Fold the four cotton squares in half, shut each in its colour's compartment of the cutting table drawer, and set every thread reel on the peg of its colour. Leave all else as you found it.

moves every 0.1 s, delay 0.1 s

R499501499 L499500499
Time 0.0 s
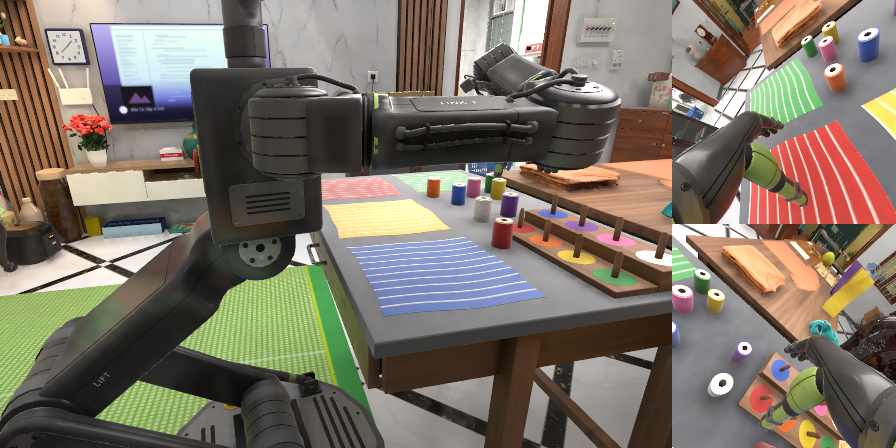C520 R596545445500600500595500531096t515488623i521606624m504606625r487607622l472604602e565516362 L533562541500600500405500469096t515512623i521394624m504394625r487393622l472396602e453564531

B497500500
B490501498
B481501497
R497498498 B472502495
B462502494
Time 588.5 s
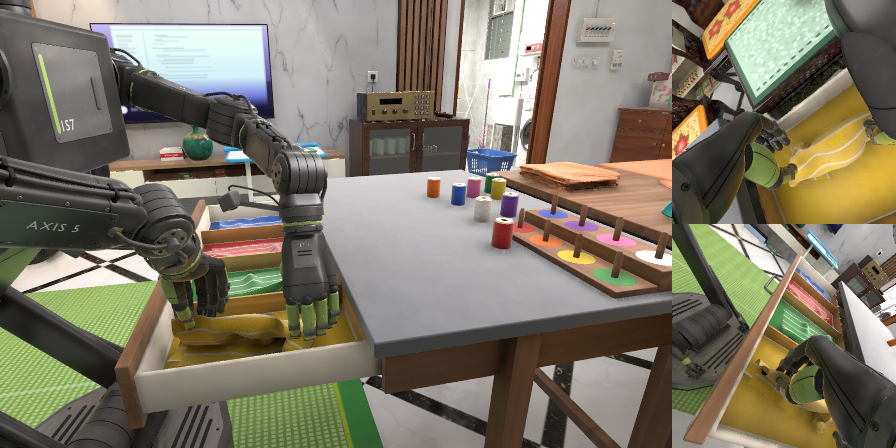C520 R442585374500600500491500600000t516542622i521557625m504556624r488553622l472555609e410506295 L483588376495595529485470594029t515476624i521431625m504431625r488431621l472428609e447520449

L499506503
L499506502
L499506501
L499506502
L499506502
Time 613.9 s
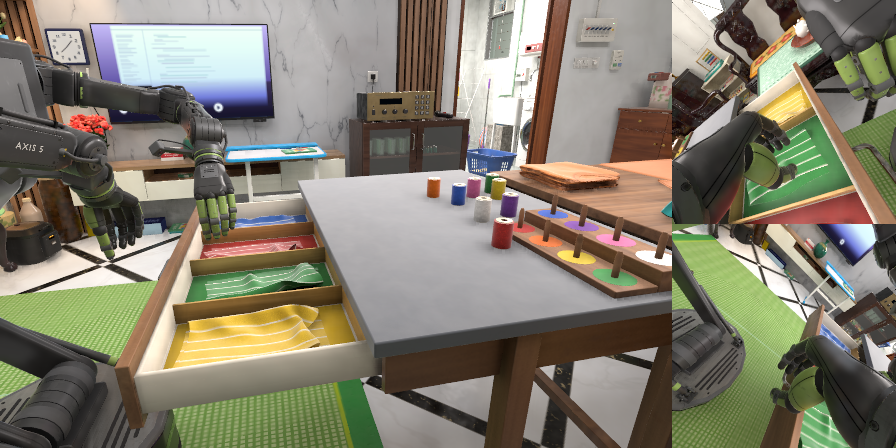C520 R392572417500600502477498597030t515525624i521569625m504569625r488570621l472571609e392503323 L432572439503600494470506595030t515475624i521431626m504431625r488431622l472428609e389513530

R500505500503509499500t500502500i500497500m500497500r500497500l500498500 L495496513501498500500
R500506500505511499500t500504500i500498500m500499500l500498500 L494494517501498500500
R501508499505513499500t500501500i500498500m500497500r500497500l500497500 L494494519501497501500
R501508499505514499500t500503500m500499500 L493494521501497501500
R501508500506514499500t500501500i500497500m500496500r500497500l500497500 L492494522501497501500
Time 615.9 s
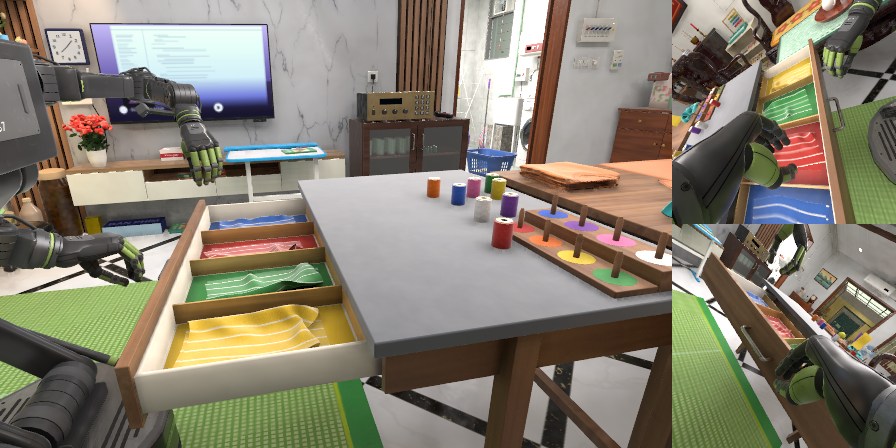C520 R396589417533590529564456563004t515538624i521557625m504557625r488557621l472559609e360533315 L411554490501600500442501581030t515475624i521431626m504431625r488431622l472428609e347500566

R503514502505513494500t500503499i500497499r500494500l500494500 L485495534500493500500
R503515501504513494500t500503500i500496500m500496500r500496500l500495500 L483496533500493501500
R503513501504513495500i500496500m500495500r500495500l500495500 L482493534500493500500
R503514501504512496500i500496500m500495500r500498500e492518513 L481493533500492500500
R504513501503510496500t500499500i500499500m500501500l500499500 L480493532500491500500
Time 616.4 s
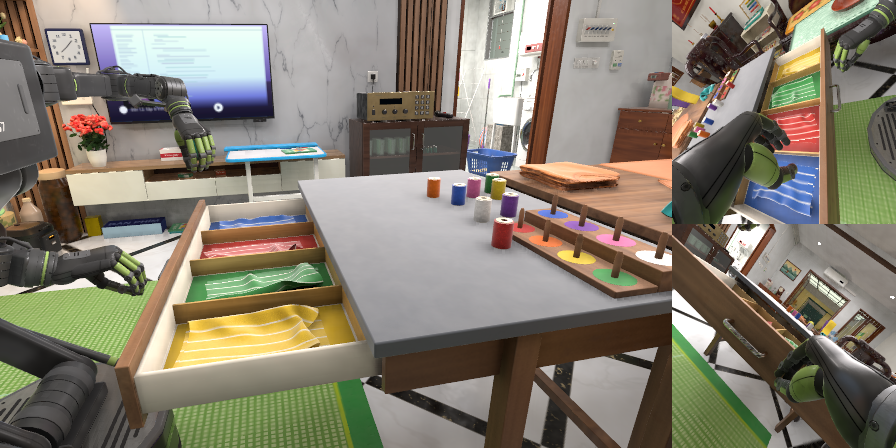C520 R398595417549583527572445541000t515541624i521553626m504552625r488551622l472553609e354545321 L401549509501600499431501572030t515475624i521431626m504431625r488431622l472428609e324498570

R505512501502507496500t500505499i500497499m500500499 L478494532499491499500
R504512500502505497500t501510497i499494498m500499499 L475496532498491498500
R505510500501505498500t501513496i499493498m500497499 L474497532498491498500
R506509500501504499500i499493497m500497499 L474497532498491498500
R506509501501503499500 L478497527499492499500
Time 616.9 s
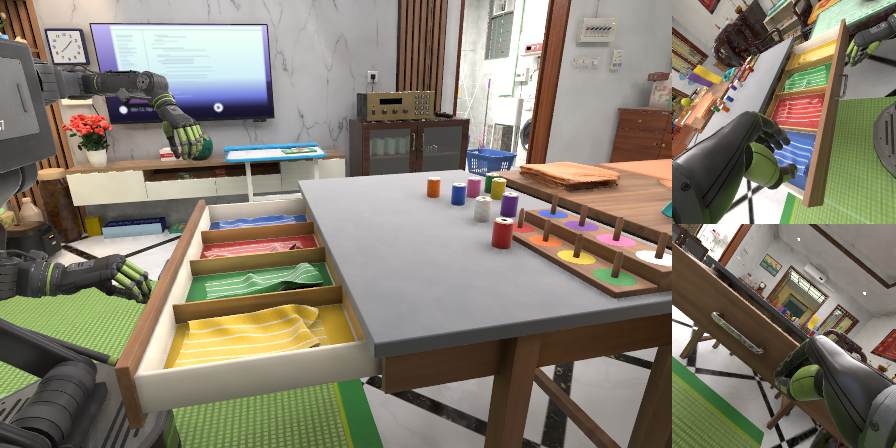C520 R401599418556580524573440532000t514544623i521552626m504552624r488551622l472553609e352551326 L387545527506600497419507559030t515475624i521431626m504431625r488431622l472428609e295497566

R505508501500503499500t502510496i500492497 L484498522499493499500
R504507500500502499500 L489500516499495499500
R503504499500501499500 L492501511499497500500e486504493
R502502500 L497500506500498500500
hold
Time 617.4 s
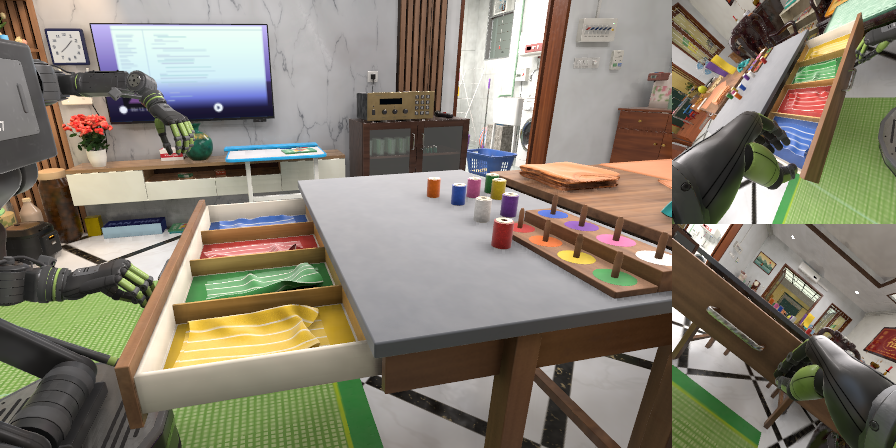C520 R403601418558578522573438529000t515544623i522552626m504551624r488551622l472553609e351554328 L381544536508600496415509551030t515475624i521431626m504431625r488431622l472428609e284498561

L501501499
hold
hold
L501501500
R501502499
R502503498
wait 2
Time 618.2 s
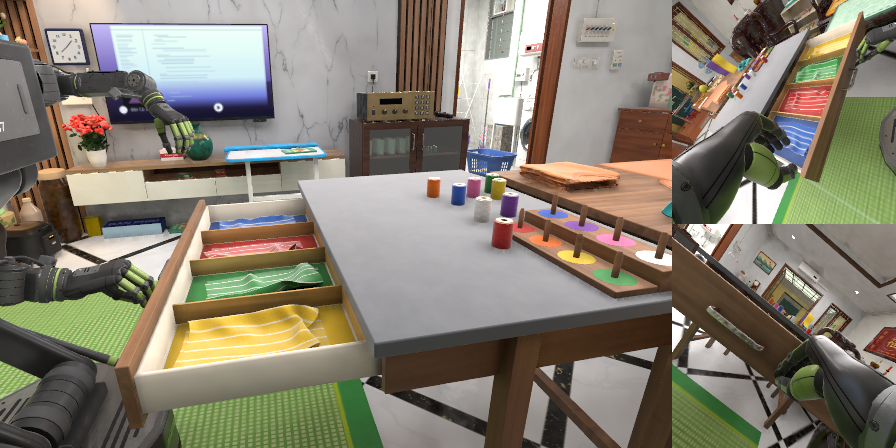C520 R403601418558578522573438529000t515544623i522552626m504551624r488551622l472553609e351554327 L381544536508600496414509551030t515475624i521431626m504431625r488431622l472428609e284498561

hold
R504502500501501501500
R507502500
R508501500
R507501500
R507502500
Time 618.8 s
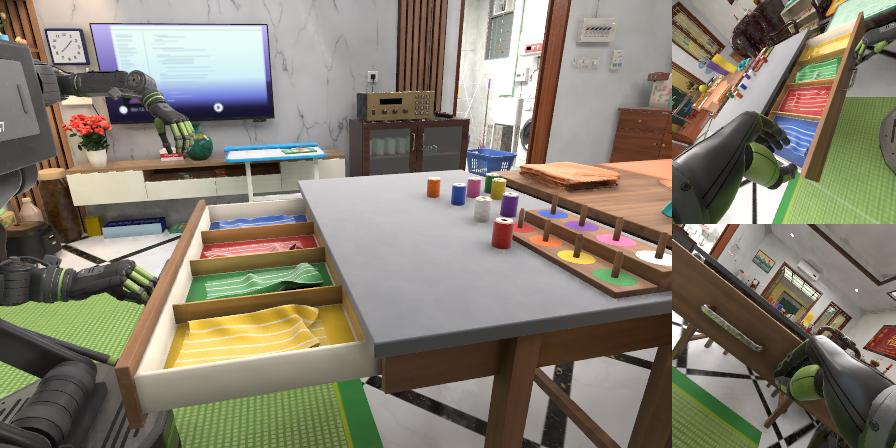C520 R406601418557579522574438528000t515544623i522552626m504551624r488551622l472553609e352554328 L381544536508600496414509551030t515475624i521431626m504431625r488431622l472428609e284498561

R508502501
R508501502
R507501501
R508502501
R512502501
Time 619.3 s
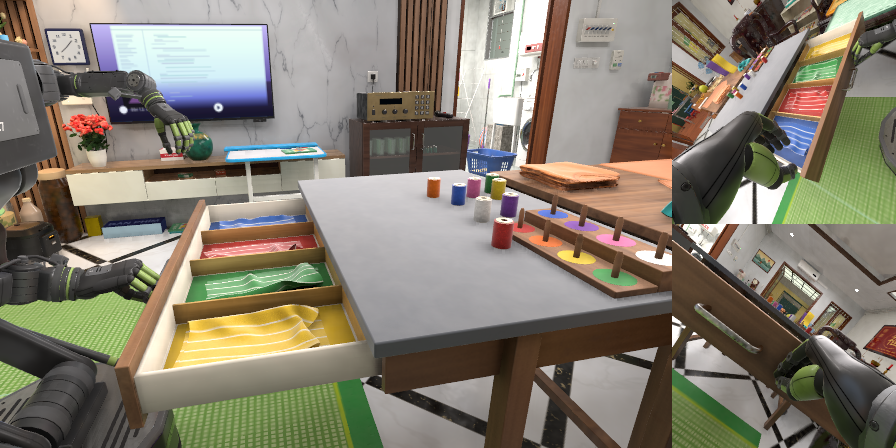C520 R408601418558579522574438528000t515544623i522552626m504548623r488550621l472553609e353554329 L381543536508600496415509551030t515475624i521431626m504431625r488431622l472428609e284498561

R516502502
R518502502
R520502503
R522501503e513497503
R524501503
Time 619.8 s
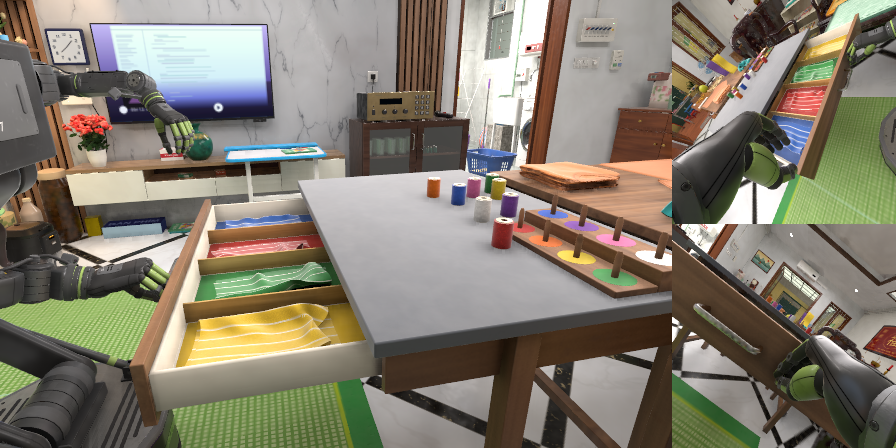C520 R415601420558578522573438528000t515543623i522552626m504548623r488549621l472553609e357555331 L381544536508600496414509551030t515475624i521431626m504431625r488431622l472428609e284497561

R526501503m500502501
R528501502
R530501502
R532501502t501511496
R534501503
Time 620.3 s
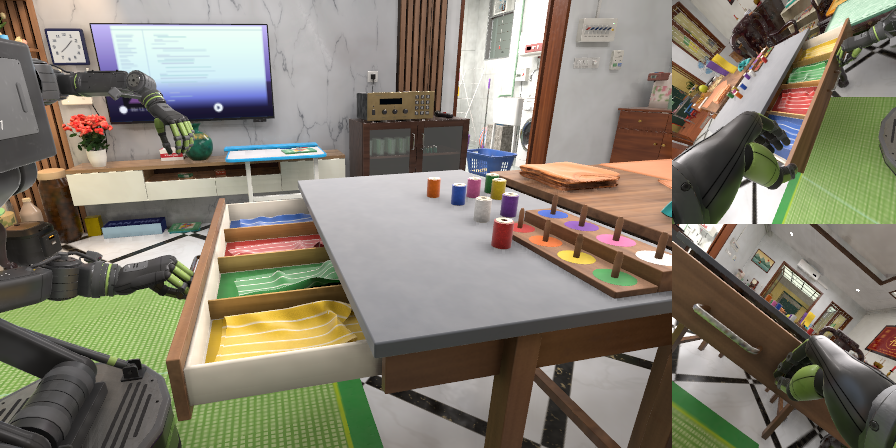C520 R427601422558578522573438528000t515543623i522552626m504547623r488549621l472553609e363555334 L381544536508600496414509551030t515475624i521431626m504431625r488431622l472428609e284497561

R535501503
R535501502e519497507
R534501502
R534501502
R535501502
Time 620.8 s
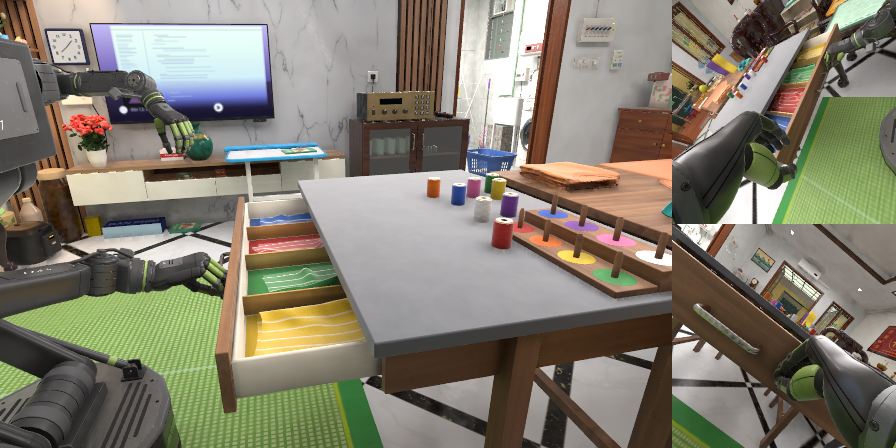C520 R442601424558579522573438528000t515543624i522552626m504547623r488549621l472553609e371556339 L381544536508600496414509551030t515475624i521431626m504431625r488431622l472428609e284497561

R536500503
R537501502
R536502502e520496511
R535502501
R533502501
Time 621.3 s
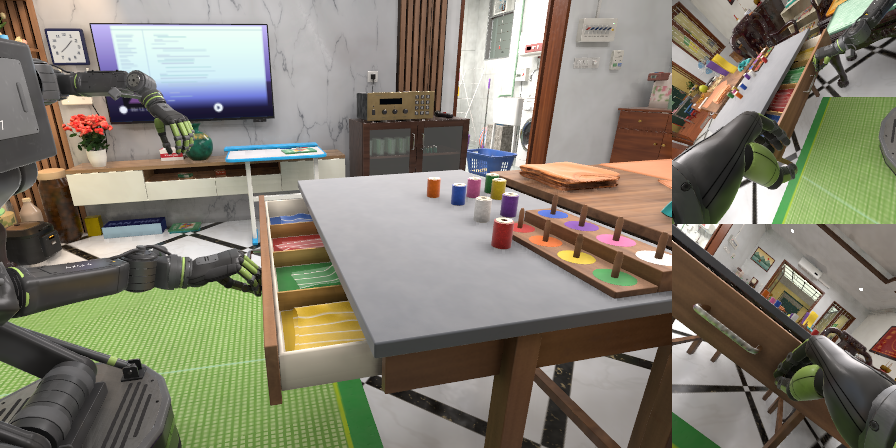C520 R458601427558578523573438528000t515543624i522552626m505547623r488548621l472553609e379556346 L381544536508600496414509551030t515475624i521431626m504431625r488431622l472428609e284497561

R532501500
R531501500
R529501499
R527501498
R525502498
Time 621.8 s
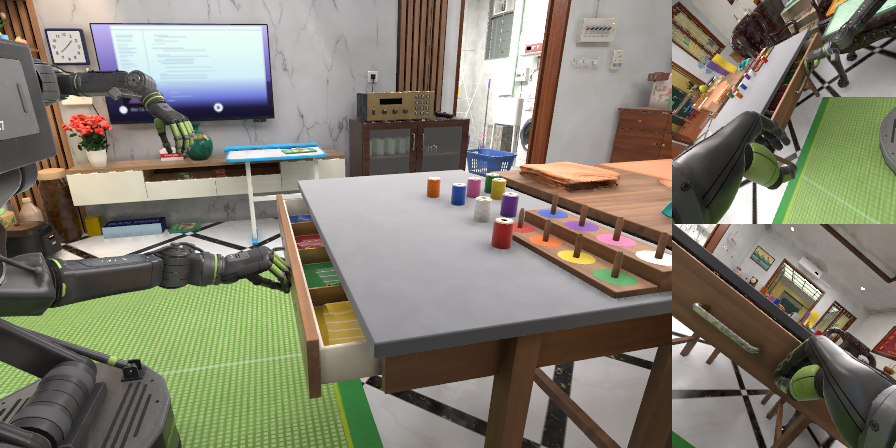C520 R471601429558579523573438528000t515543624i522552626m505547623r488548621l472553609e385556352 L381544536508600496414509551030t515475624i521431626m504431625r488431622l472428609e284497561

R524501497
R522501498e513493508
R519502499
R517502499
R516502499
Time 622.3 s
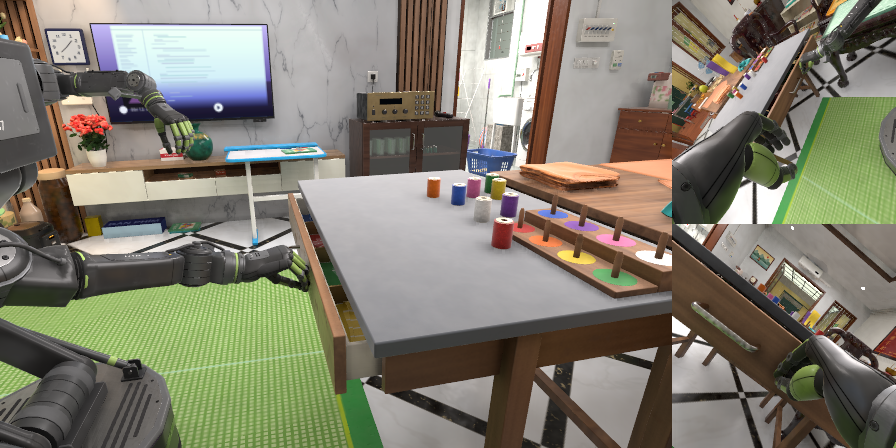C520 R480601430558578522573438528000t515543624i522552626m505547623r488548621l472553609e389555357 L381544536508600496415509551030t515475624i521431626m504431625r488431622l472428609e284497561

R514502498
R511502497
hold
R507502496
hold
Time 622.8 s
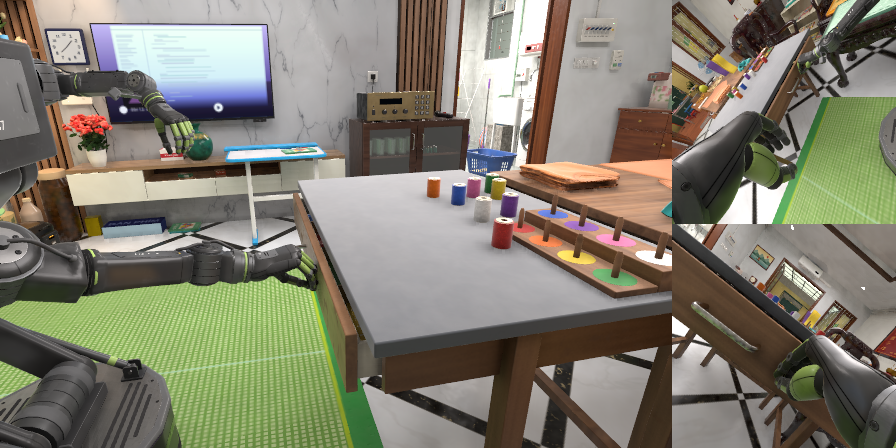C520 R483601431558578523573438528000t515543624i522552626m505547623r488548621l472553609e390554359 L381544536508600496414509551030t515475624i521431626m504431625r488431622l472428609e284497561

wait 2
R508502497
R510502497
R512502497
R512501498
R512501497
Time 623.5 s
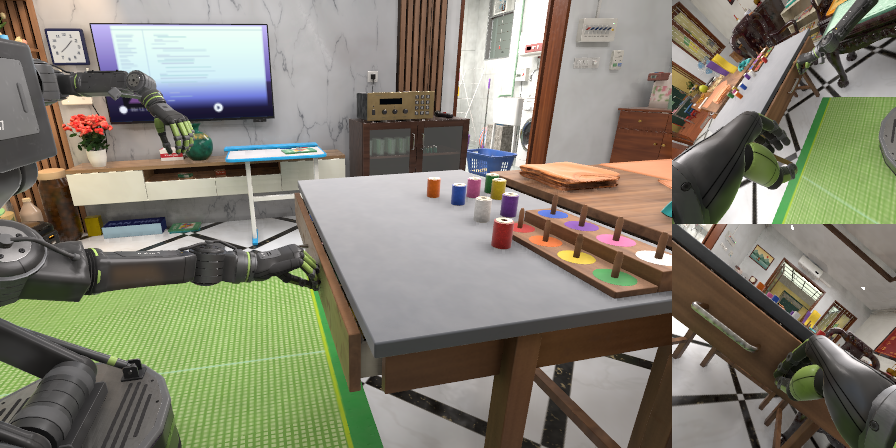C520 R485601431558578523573438528000t515543624i522552626m505547623r488548621l472553609e391554361 L381544536508600496415509551030t515475624i521431626m504431625r488431622l472428609e284497561

R511502497
R511502497
R511502497
R511502497
R511503496
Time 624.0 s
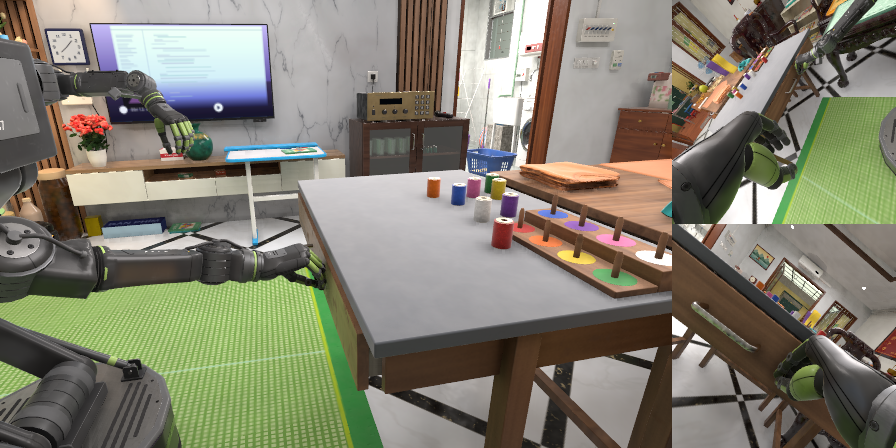C520 R487601432558578523573438528000t515543624i522552626m505547623r488548621l472553609e392554363 L381544536508600496415509551030t515475624i521431626m504431625r488431622l472428609e284497561

R510503496
R509502496
R509502497
R510502497
hold
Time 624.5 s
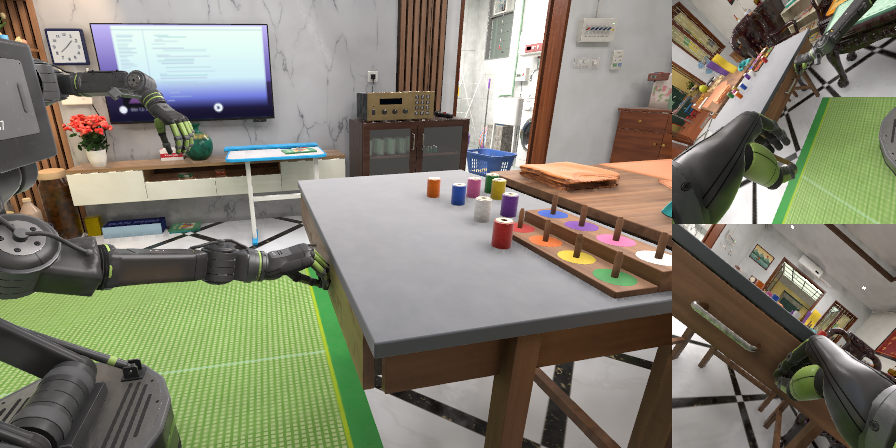C520 R489601432558578522573438528000t515543624i522552626m505547623r488548621l472553609e393554365 L381544536508600496414509551030t515475624i521431626m504431625r488431622l472428609e284497561

R508502496
R508502496
R508502497
R509502497
R509502497
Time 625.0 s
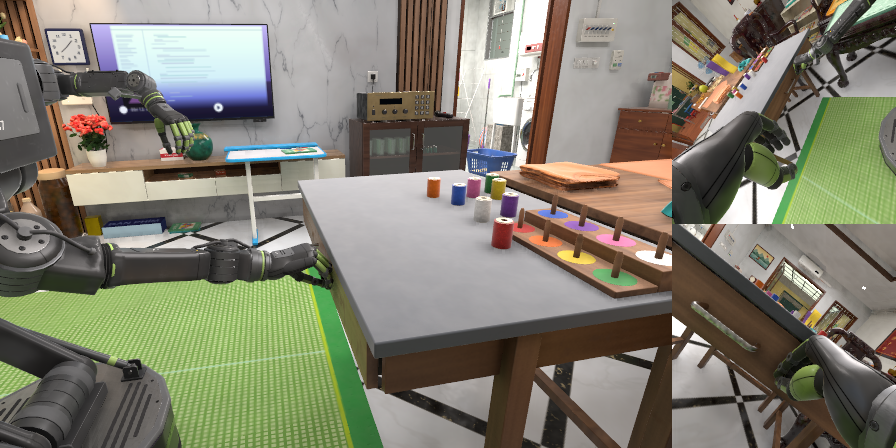C520 R491601432558578522573438528000t515543624i522552626m505547623r488548621l472553609e393554366 L381544536508600496415509551030t515475624i521431626m504431625r488431622l472428609e284497561

R509502497
R509502496
R510502496
Rm500503501
R501503499500500500500
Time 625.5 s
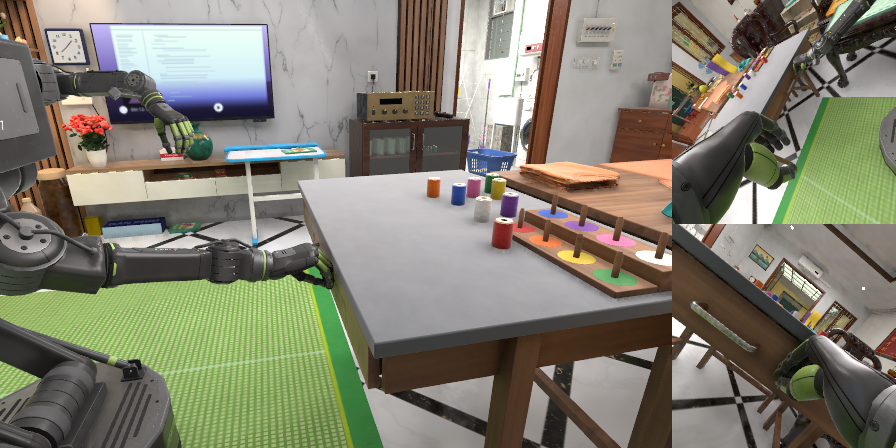C520 R491601432558578523573437528000t515543624i522551626m505546623r488547620l472553609e393554366 L381544536508600496415509551030t515475624i521431626m504431625r488431622l472428609e284497561

hold
hold
R503502500
hold
hold
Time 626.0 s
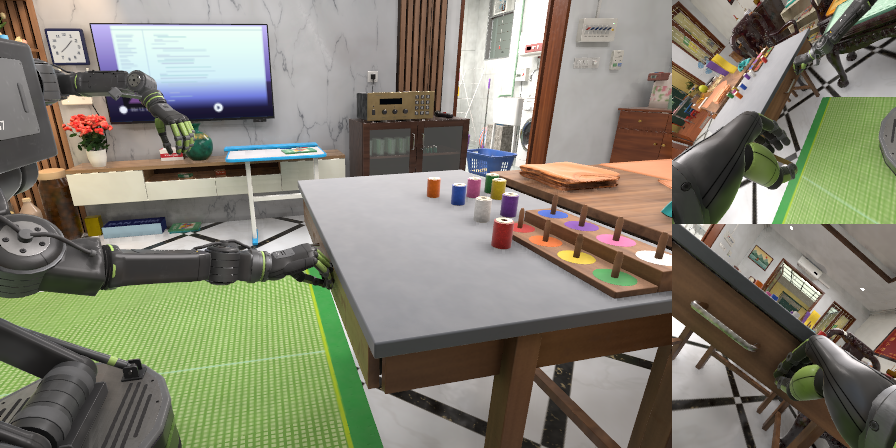C520 R491601432559578522573437528000t515543624i522552626m505548623r488549621l472553609e393554366 L381544536508600496415509551030t515475624i521431626m504431625r488431622l472428609e284497561

R498501498t501508497i499494498
R492498495500500502500
R485496492t500505498i499496498m500502500r500502500l500502500
R478493490499499503500t500497500i499502499m500506501r500506500l500505500
R473488489499500504500t500490501i500510501m499510502r500509500l501507500
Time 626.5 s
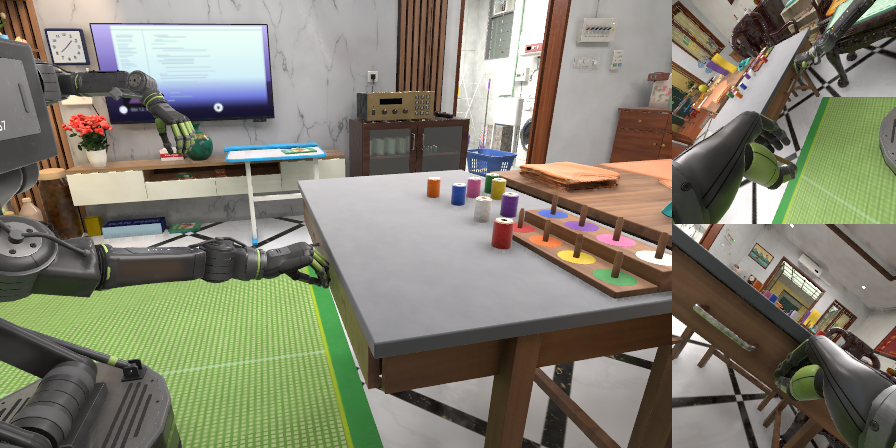C520 R486599430557579522574439528000t515543623i522552626m505550624r488551621l472553609e391553357 L381544536508600496414509551030t515475624i521431626m504431625r488431622l472428609e284497561

R471482488499501504500t500492501i500506500m499508501l500506500e499482465
R473477486498501506500t500489501i500509500m500509501r500509500l500507500e502476467
R477472484497502508500t500494500i499504499m500504500r500505500l500506500e504473469
R480470484497503508500t500491500i500509500m500508500r500509500l500508500e504473473
R480471483497503508500t500496500i500504500m500504500r500504500e503473476
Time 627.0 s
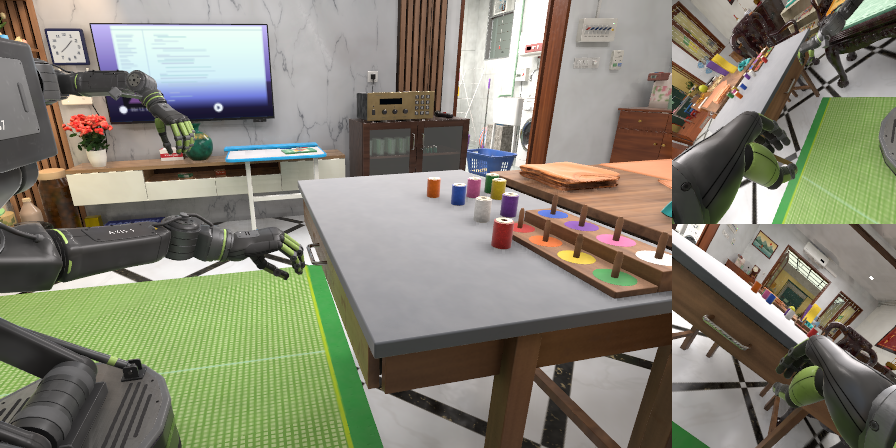C520 R471587423549586518581448528016t515531624i521562625m504562626r488563621l472564609e391541340 L381544536508600496415509551030t515475624i521431626m504431625r488431622l472428609e284497561

R480471483498503508500t500491500i500509500m500509500r500508500l500510500e501473478
R479473483498503509500t500495500i500504500m500504500r500504500l500506500
R479472483497503509500t500490500i500509500m500509500r500509500l500510500
R479473484497503509500t500496500i500504500m500504500r500504500l500504500
R478474483497503509500t500489500i500510500m500511500r500510500l500510500
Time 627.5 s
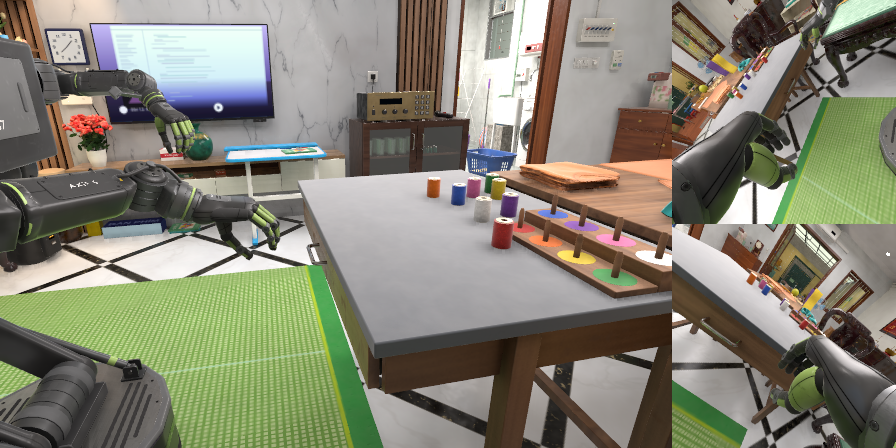C520 R459570413535593511589463525037t515521624i521573625m504573625r487574621l472576610e391528330 L381543536508600496414509551030t515475624i521431626m504431625r488431622l472428609e284497561

R478475480497503510500t500496500i500504500m500504500r500504500l500503500
R477476479497503511500t500487500i500512500m500512500r500512500l501510500
R477478480497503512500t500496500i500504500m500503500r500504500l500503500
R476479480498503512500t500486500i500513500m500513500r500513500l500512497
R476481482498503512500t500496500i500504500m500504500r500504500l500503499
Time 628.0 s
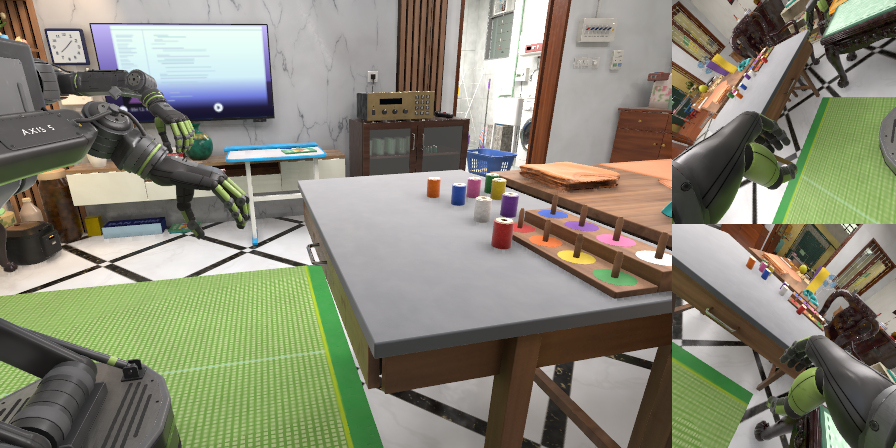C520 R445555403517599504596483522060t515510625i521584626m504584626r487585622l473586610e387516322 L381543536508600496414509551030t515475624i521431626m504431625r488431622l472428609e284497561

R480484483497503510500t500488500i500512500m500513500r500512500l500509497
R485488486498503508500t500495500i500505500m500506500r500506500l501503499
R490493489499502507500t500491500i500509500m500509500r500509500l500507498
R494495492499501505500
R497499496l499504498
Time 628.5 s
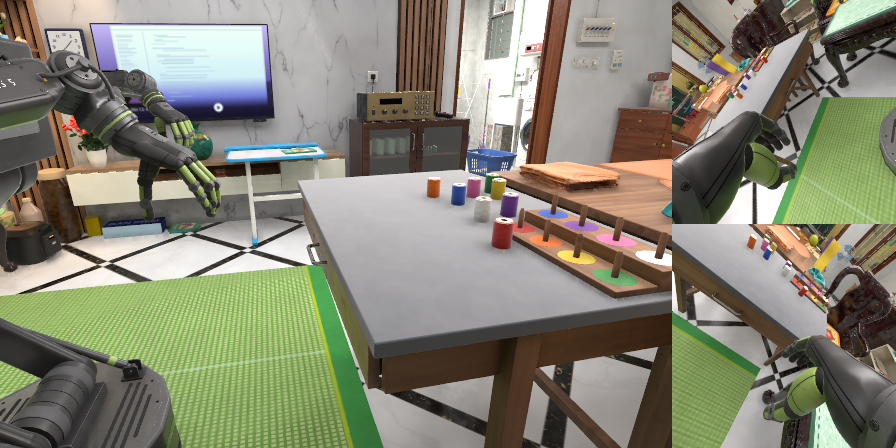C520 R435547395501600500598499518086t514497625i521597626m504597626r487598622l472597606e385510318 L381543536508600496414509551030t515475624i521431626m504431625r488431622l472428609e284497561

hold
hold
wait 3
R501505499
hold
hold
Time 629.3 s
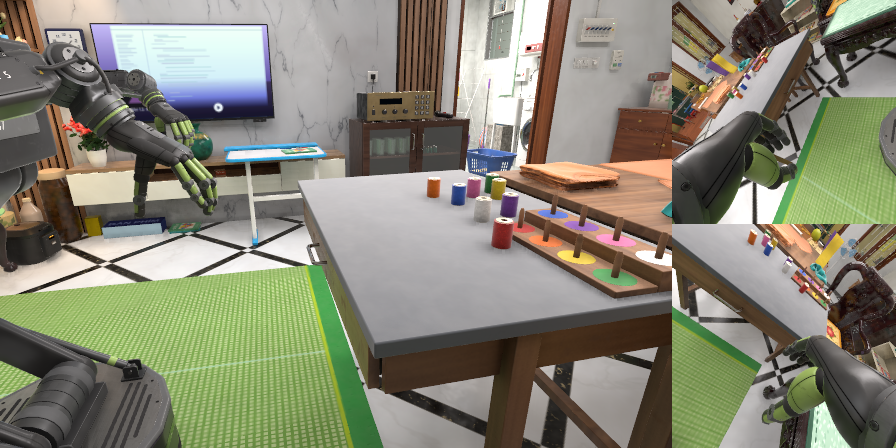C520 R435547394500600500598500517090t514494625i521599626m504599626r487599622l473596607e385510318 L381543536508600496414509551030t515475624i521431626m504431625r488431622l472428609e284497561

R500504500
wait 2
Rt501499500i500501500r500499500
Rt501497499i501503499m501503499r500481498l500497501
Rt500495499i502505499m502505500r501452483l503467501
Rt500495499i502505499m502506500r502444458l507445481
Rt500496499m502505500r502462451l506450456
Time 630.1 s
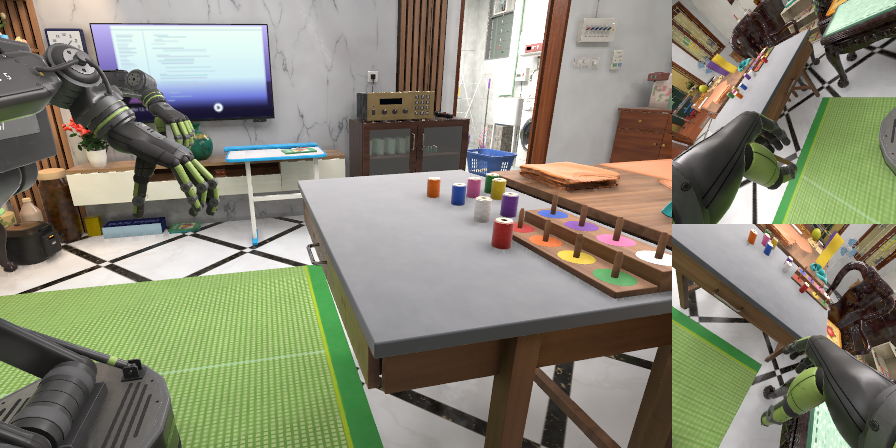C520 R435547395500600500598500517096t515490624i523605625m505604626r488554606l475563608e385510318 L381543536508600496414509551030t515475624i521431626m504431625r488431622l472428609e284497561

Rr502485464l503476456
Rr501498486l501496473
hold
Rr500500498
Rl500500498 B504500500
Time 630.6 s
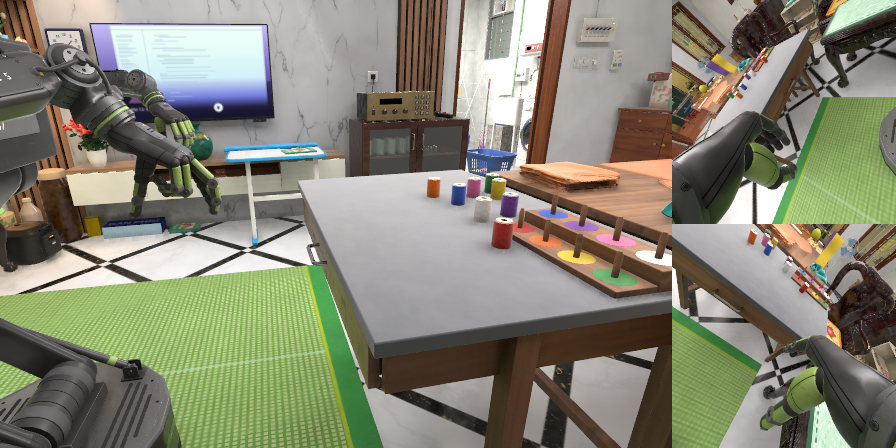C520 R435547395500600500598500517096t515488623i523605624m506606625r490539570l479538563e385510318 L381543536508600496414509551030t515475624i521431626m504431625r488431622l472428609e284497561

Rr500500498l500500498 B510500500
Rr500500498 B517500500
Rr500500498l500500498 B524500500
B531500500
Rr500501499l500501499 B537500500
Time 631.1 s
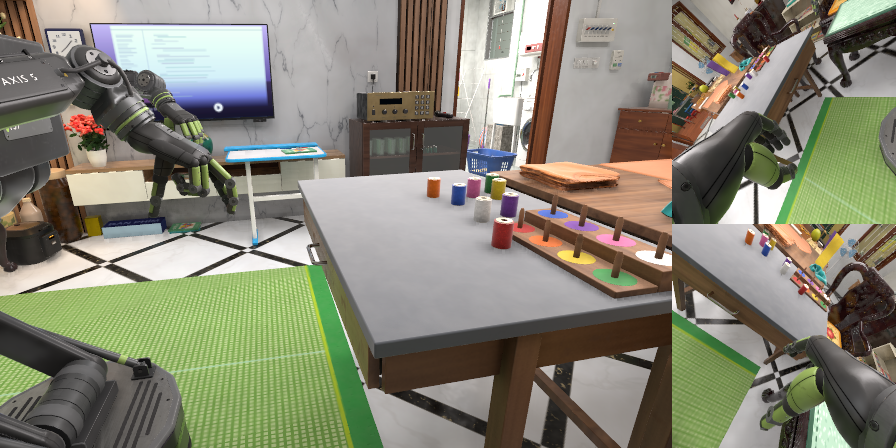C520 R445547396500600500598500517096t515488623i523605624m506606625r490539567l479538560e395510320 L391544537508600496414509551030t515475624i521431626m504431625r488431622l472428609e295497563

Rr500501499 B543500500
B549500500
B553500500
B557500499
B561500499
